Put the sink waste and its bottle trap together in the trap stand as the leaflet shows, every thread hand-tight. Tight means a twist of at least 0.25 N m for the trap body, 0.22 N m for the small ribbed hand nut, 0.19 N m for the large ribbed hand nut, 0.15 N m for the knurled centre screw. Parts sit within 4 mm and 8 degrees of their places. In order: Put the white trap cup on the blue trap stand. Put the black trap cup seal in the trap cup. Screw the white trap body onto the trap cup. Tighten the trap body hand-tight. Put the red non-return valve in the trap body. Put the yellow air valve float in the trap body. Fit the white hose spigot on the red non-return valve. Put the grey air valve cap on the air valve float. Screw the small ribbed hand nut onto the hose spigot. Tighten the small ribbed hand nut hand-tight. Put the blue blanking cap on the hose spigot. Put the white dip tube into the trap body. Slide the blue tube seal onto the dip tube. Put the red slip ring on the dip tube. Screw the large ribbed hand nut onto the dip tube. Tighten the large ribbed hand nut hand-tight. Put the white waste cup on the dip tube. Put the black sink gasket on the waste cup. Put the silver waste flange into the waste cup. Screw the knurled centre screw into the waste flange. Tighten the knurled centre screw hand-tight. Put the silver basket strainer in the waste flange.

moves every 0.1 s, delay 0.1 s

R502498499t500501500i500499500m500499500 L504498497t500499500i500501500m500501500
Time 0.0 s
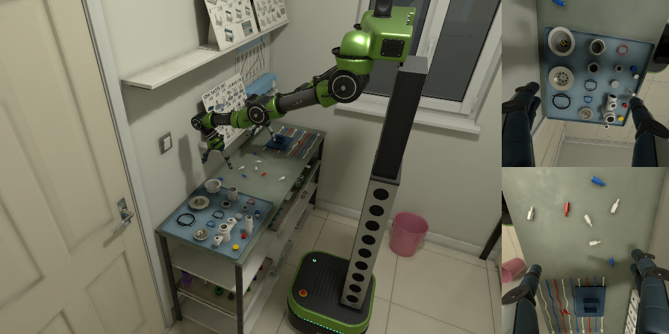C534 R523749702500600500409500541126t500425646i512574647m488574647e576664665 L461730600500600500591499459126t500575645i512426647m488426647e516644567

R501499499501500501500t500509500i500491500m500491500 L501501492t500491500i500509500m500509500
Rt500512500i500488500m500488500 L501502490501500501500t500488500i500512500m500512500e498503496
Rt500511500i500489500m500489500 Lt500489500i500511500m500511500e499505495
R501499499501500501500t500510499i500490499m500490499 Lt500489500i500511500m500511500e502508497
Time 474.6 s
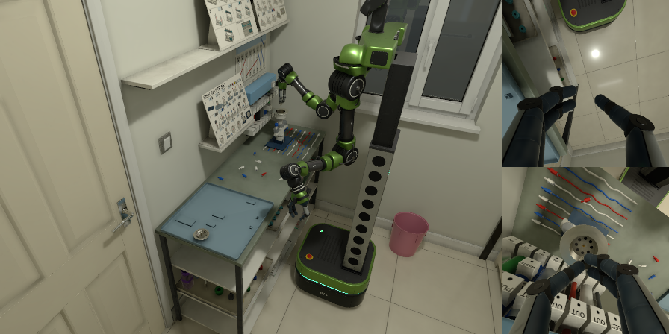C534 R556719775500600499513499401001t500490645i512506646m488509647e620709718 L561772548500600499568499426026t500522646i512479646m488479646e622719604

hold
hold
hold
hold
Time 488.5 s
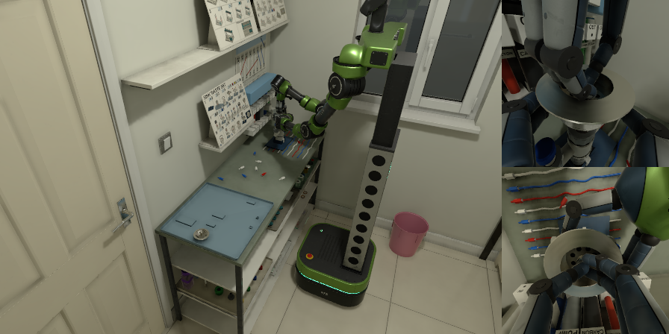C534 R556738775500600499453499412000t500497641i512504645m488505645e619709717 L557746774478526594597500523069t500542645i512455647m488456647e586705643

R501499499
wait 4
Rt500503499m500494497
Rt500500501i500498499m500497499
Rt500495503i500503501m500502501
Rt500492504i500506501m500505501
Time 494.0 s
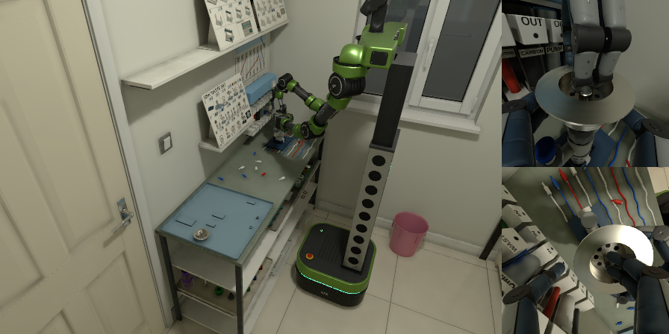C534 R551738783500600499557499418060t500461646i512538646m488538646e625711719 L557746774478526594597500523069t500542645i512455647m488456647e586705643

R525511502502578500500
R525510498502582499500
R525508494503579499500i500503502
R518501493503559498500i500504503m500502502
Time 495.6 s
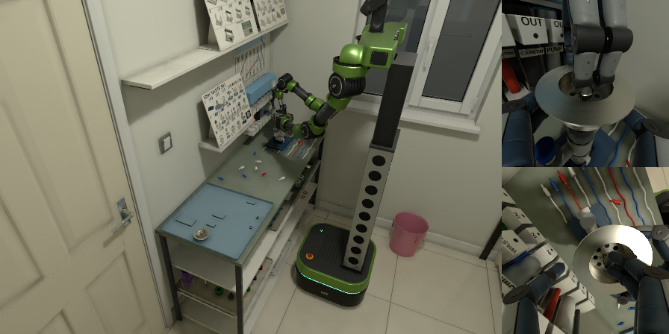C534 R551738783501600500556499417062t500461646i512541646m488540646e625711719 L557746774478526594597500523069t500542645i512455647m488456647e586705643

R524511503501578500500i500497501
R525510498503582500500i500498502
R525508494504580499500
R519501494504560498500m500499502
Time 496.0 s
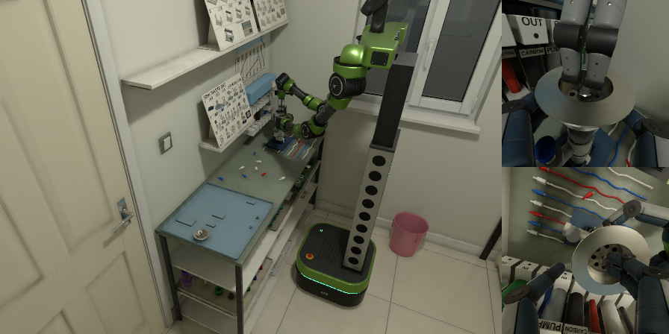C534 R558739784500600496485496401060t500461646i512538645m488538646e622709721 L557746774478526594597500523069t500542645i512455647m488456647e586705643

R510494496504532498500
R498493501503492499500i500500502
R488494505502458499500
R481495504502434500500i500500501m500499500
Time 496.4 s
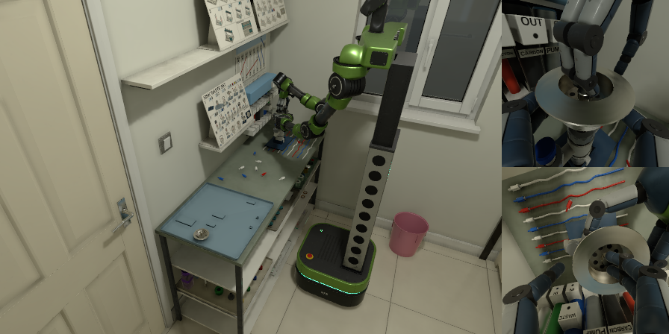C534 R561738783499600498444498417060t500461646i512537647m488538647e619708721 L557746774478526594597500523069t500542645i512455647m488456647e586705643

R478496501502424500500i500501500
R476497497502420501500i500501499m500501499
R477498494502422502500
R483507494502443502500
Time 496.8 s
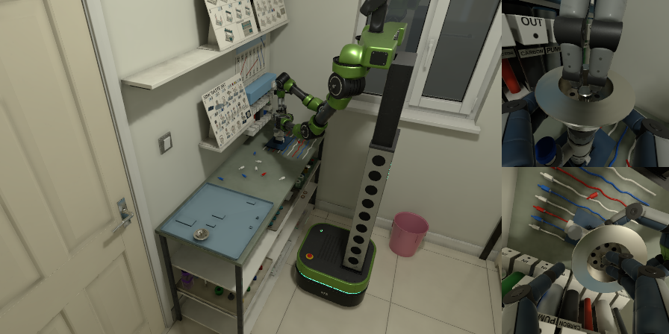C534 R555737784501600498516498401059t500461646i512538648m488537647e623710719 L557746774478526594597500523069t500542645i512455647m488456647e587706642

R491513497501471502500
R503514501501511501500
R514512504500544501500
R521511504501566501500i500498501m500498501
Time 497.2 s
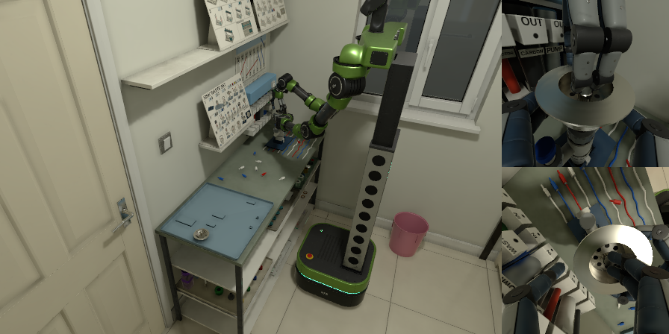C534 R551738783501600500556499417061t500461646i512540646m488539646e625711719 L557746774478526594597500523069t500542645i512455647m488456647e586705643

R525511502501577501500i500498501
R525510498502582500500
R525509494503580499500i500499502
R519501494504560498500i500500502
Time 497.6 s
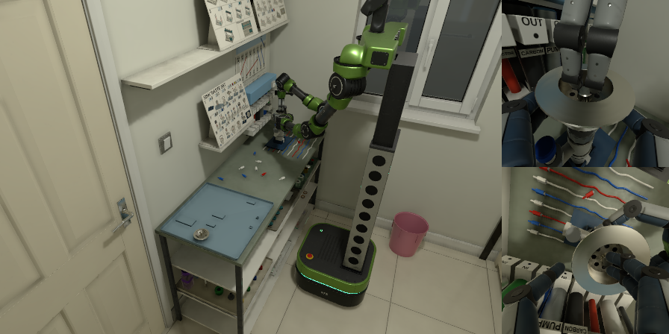C534 R558739784499600496486496401059t500461646i512537645m488538646e622709720 L557746774478526594597500523069t500542645i512455647m488456647e586705643

R510493496504532498500i500501502m500500502
R498492501503492498500
R488493505503458499500i500502502
R481495504502435500500i500501500
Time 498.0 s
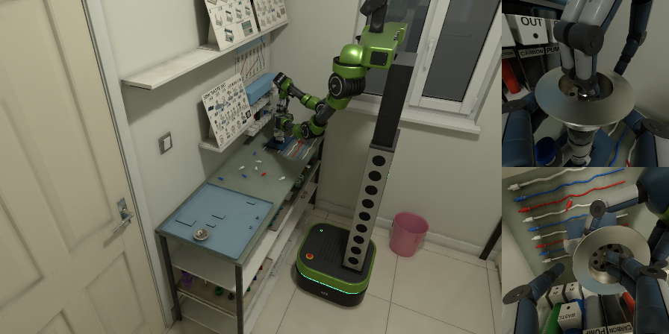C534 R561738783499600498445498417060t500461646i512537647m488538647e619708721 L557746774478526594597500523069t500542645i512455647m488456647e586705643

R478496501502424500500m500500499
R477497496501420501500
R477499494502423501500
R483507494502443502500
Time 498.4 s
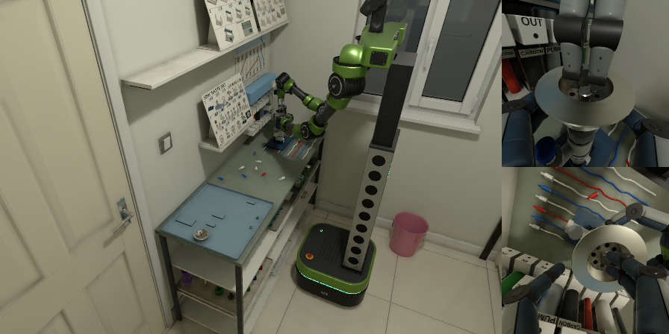C534 R555737784501600498516498401059t500461646i512538647m488537647e623710719 L557746774478526594597500523069t500542645i512455647m488456647e587706642

R491514497501471502500
R503514501500511502500
R514512504500544501500i500498500
R522512504501567501500
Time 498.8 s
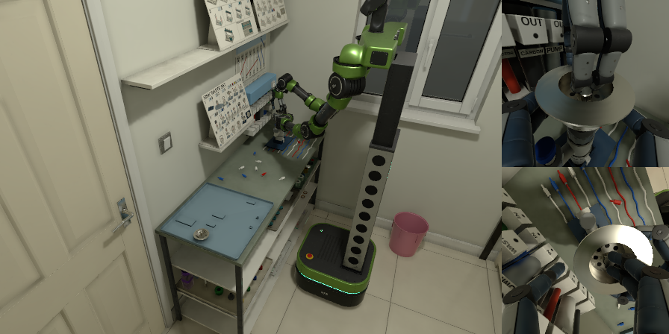C534 R551738783501600500556499417061t500461646i512540646m488539646e625711719 L557746774478526594597500523069t500542645i512455647m488456647e586705643

R525511503502578500500i500498501m500499501
R525510498502582500500
R524508494503580499500m500500502
R519501494504560499500i500500502
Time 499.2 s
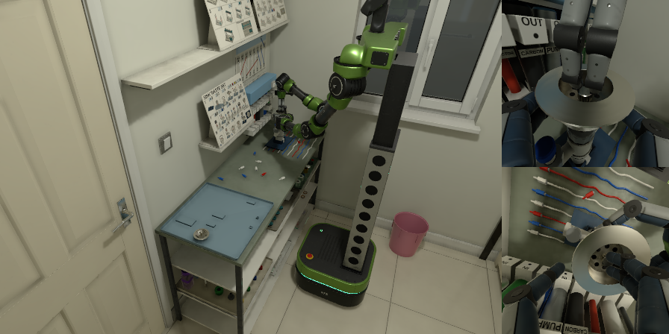C534 R558739784500600497485497401059t500461646i512537645m488537645e622709720 L557746774478526594597500523069t500542645i512455647m488456647e586705643

R510493496504532498500i500501503
R499492501503492498500m500501502
R488494504502458499500
R481495504502435500500i500501500
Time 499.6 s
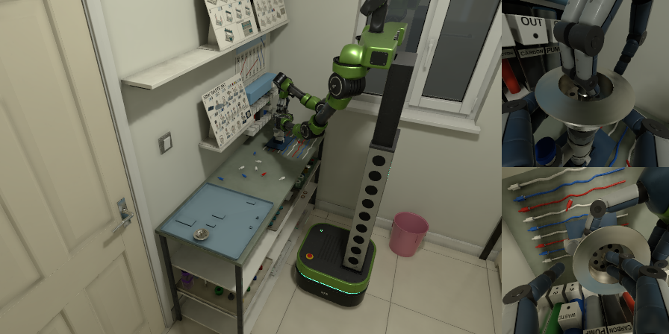C534 R561738783499600498445498417060t500461646i512537647m488538647e619708721 L557746774478526594597500523069t500542645i512455647m488456647e586705643

R478496501502424500500m500500499
R477497497502420501500i500500499
R477499494502423501500
R483507494501443502500
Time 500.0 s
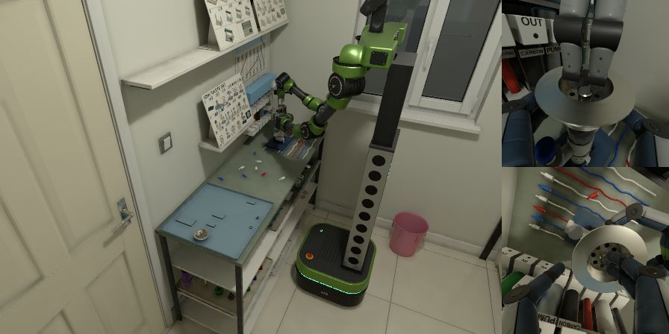C534 R555737784501600498516498401060t500461646i512538647m488538647e623710719 L557746774478526594597500523069t500542645i512455647m488456647e587706642

R491513497501471502500
R503514501500511502500
R514512504500544501500i500499500m500499500
R522512504500567501500
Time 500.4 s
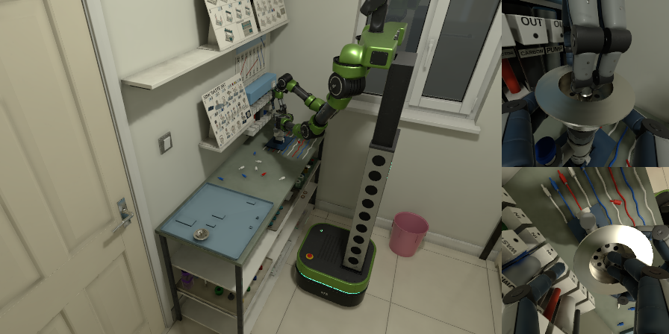C534 R551738783501600500558499419061t500461646i512540646m488539646e625711719 L557746774478526594597500523069t500542645i512455647m488456647e586705643

R525511502502578500500i500499501m500498501
R525510498503583500500
R524510494503580499500i500500502m500499502
R519509494504560498500
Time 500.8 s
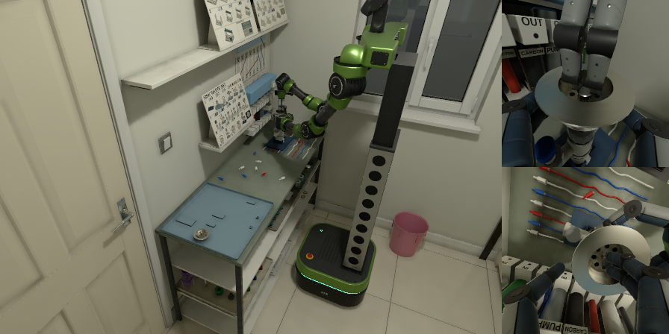C534 R557739784500600497497497400059t500461646i512537645m488538645e622709720 L557746774478526594597500523069t500542645i512455647m488456647e586705643

R512509496504536498500i500502503
Rm500500502
hold
Ri500502502m500499502
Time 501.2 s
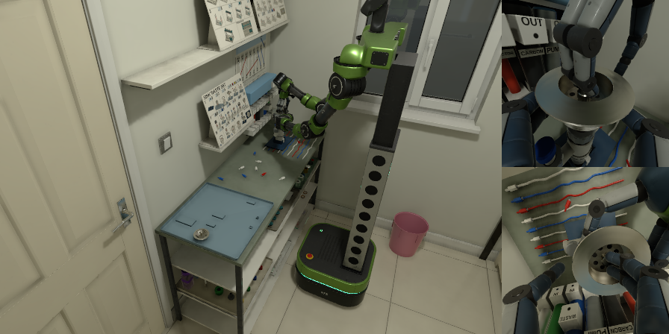C534 R562738782498600498440497420060t500461646i512537646m488539646e619708722 L557746774478526594597500523069t500542645i512455647m488456647e586705643

Ri500502502
hold
Rm500498501
Ri500503502
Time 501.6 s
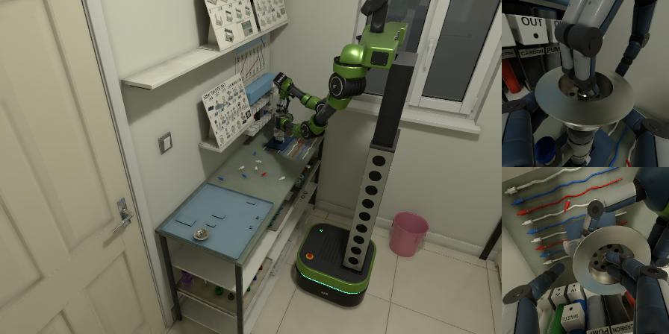C534 R562738782498600498439497421060t500461646i512537646m488539647e619708722 L557746774478526594597500523069t500542645i512455647m488456647e586705643

hold
hold
hold
Rm500497501
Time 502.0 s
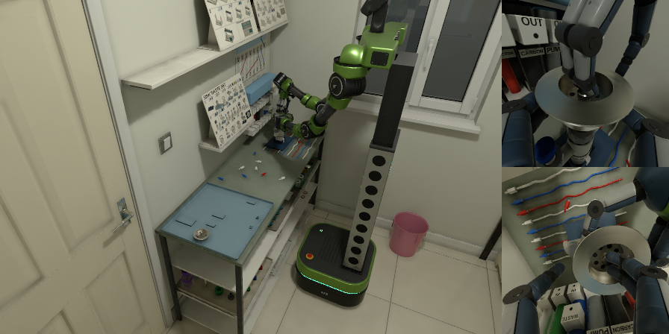C534 R562738782498600498439497421060t500461646i512537647m488539647e619708722 L557746774478526594597500523069t500542645i512455647m488456647e586705643

Ri500503502
R502508499503503496500
R501506500504500495500
R495505503505479496500
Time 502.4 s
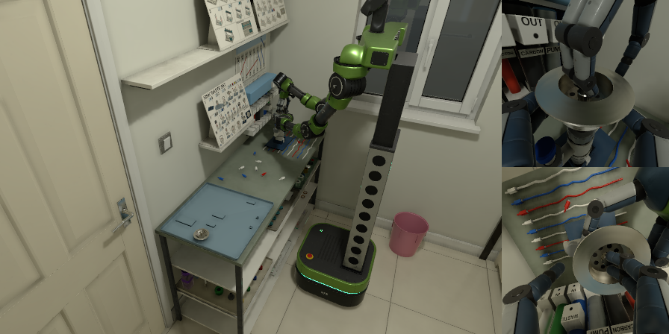C534 R562738782498600498439497421060t500461646i512538647m488539647e619708722 L557746774478526594597500523069t500542645i512455647m488456647e586705643

R487506506504454497500i500503501
R481507505504434498500i500503501m500497500
R478507502503424499500
R477507497503420500500
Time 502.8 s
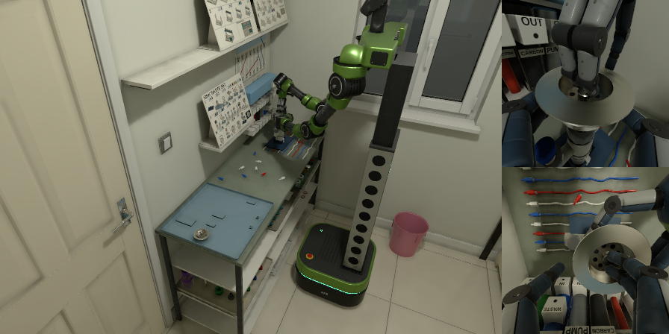C534 R558738784500600499472499404060t500461646i512540647m488536647e621709720 L557746774478526594597500523069t500542645i512455647m488456647e586705643

R479508494504423501500i500499501m500501500
R485515494504444502500m500502500
R493522496504472502500i500498501
R505524501503511501500i500496501m500502501
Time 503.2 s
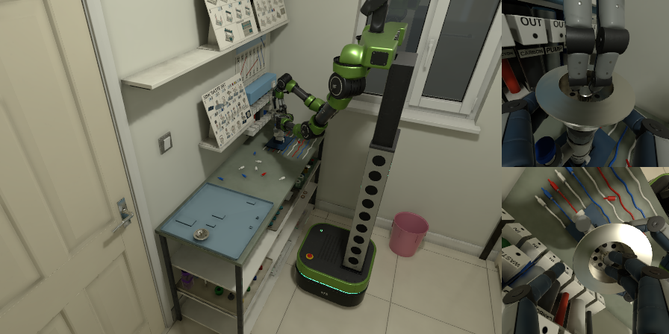C534 R551738783501600500550500413061t500461646i512542647m488536646e625711719 L557746774478526594597500523069t500542645i512456647m488456647e586705643

R515524505502544501500i500494501
R522524505502566501500i500493502
R526523503503578500500i500493502
R527522498505582499500i500493503
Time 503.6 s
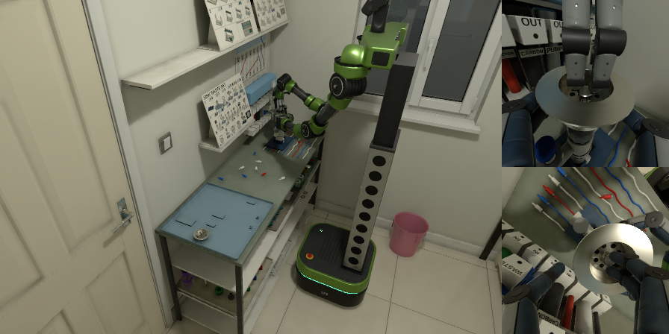C534 R554739784501600499526498403061t500461646i512542645m488537645e623710720 L557746774478526594597500523069t500542645i512455647m488456647e586705643

R527520495506580498500i500493503m500503503
R520512495507560498500i500493503m500504503
R512505497507533497500i500493503m500506504
R500504502506493497500
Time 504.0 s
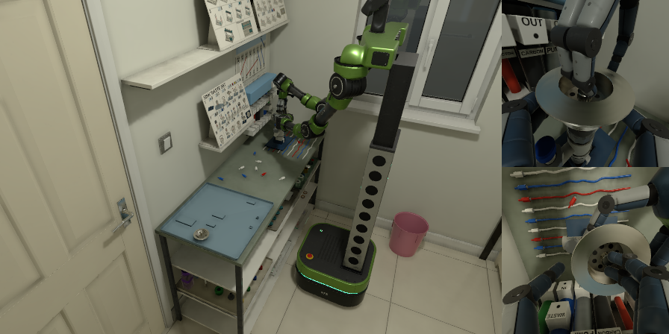C534 R561739783500600497448497414059t500461646i512540645m488535645e619707722 L557746774478526594597500523069t500542645i512455647m488456647e586705643

R490505505505459498500m500506503
R483506504504435499500i500491502m500507502
R479507501504424499500
R478507497504420500500i500490501m500508501
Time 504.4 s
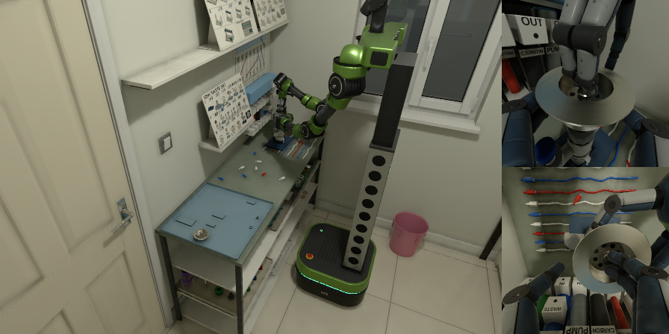C534 R558738784500600499472499404060t500461646i512540648m488535648e621709721 L557746774478526594597500523069t500542645i512455647m488456647e586705643

R478509494504423501500i500491500
R484516494504443502500m500508500
R492523496504471502500i500491499
R505525501503511501500
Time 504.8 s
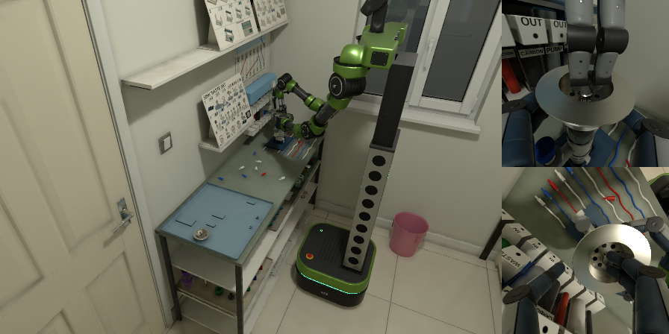C534 R551738783500600500550500414061t500461646i512539648m488539648e625711719 L557746774478526594597500523069t500542645i512455647m488456647e586705643

R515525505502544501500m500504500
R522524505503567501500m500503501
R525523503504578500500i500490501
R527522498505583499500m500501503
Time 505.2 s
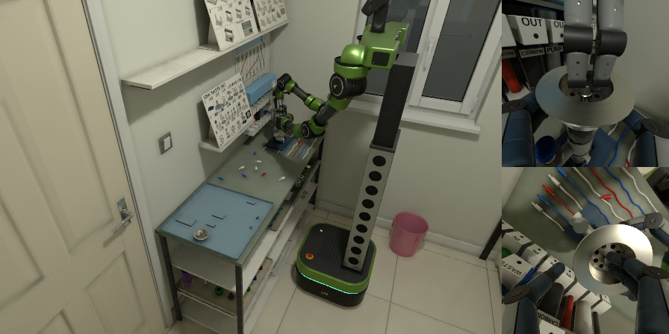C534 R554739784501600498526498404061t500461646i512537645m488541645e623710720 L557746774478526594597500523069t500542645i512455647m488456647e586705643

R526520495506581499500
R520512495507561498500i500494503m500502503
R512505498507533497500m500502504
R499504502506492497500i500495503
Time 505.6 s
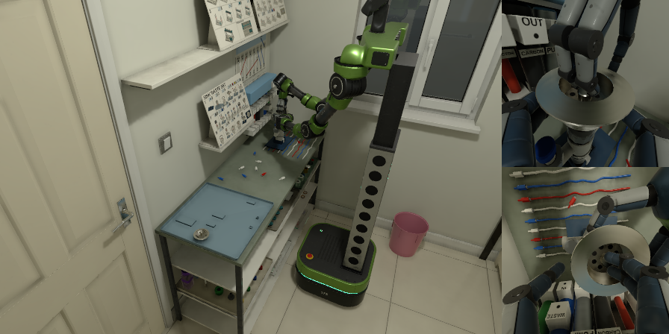C534 R561739783499600497448497415059t500461646i512535645m488539645e619708722 L557746774478526594597500523069t500542645i512455647m488456647e586705643

R489505506505458498500i500496503
R482507505504435499500m500500502
R479507502504425499500
R478508497504421500500i500497501
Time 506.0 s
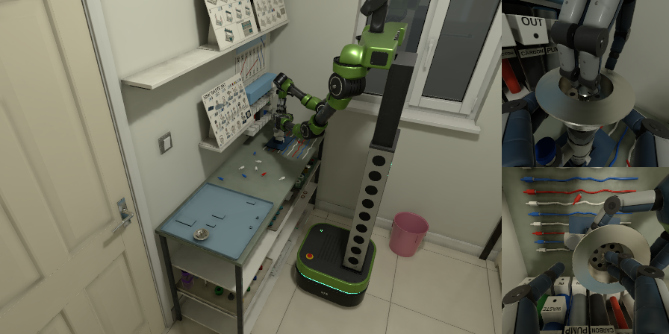C534 R558738784500600499472499404060t500461646i512536648m488540648e621709721 L557746774478526594597500523069t500542645i512455647m488456647e586705643

R478509494504424501500i500498500m500501500
R484516494504444501500m500500499
R492524496504471502500i500499500
R505525501503510501500i500498500
